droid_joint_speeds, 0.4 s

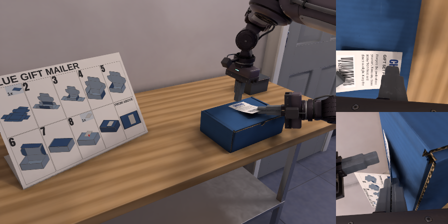R joints 62 38 -124 114 59 -37 -32, 491 -8 103, 86 46 -21, -26 3 -97, 0. L joints 101 -1 -116 58 -72 21 54, 584 4 119, 2 0 -100, 99 -10 2, 0. Torso joints 780. Base. Camera 52 712 498, 71 -53 -46, -59 -80 1

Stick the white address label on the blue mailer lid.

[0.00, 0.00, 0.00, -0.01, 0.01, 0.01, -0.02, 0.86, -0.14, -0.15, -0.06, -0.20, 0.08, -0.03, -0.01, 1.00, 0.000, 0.000, 0.000, 0.000]
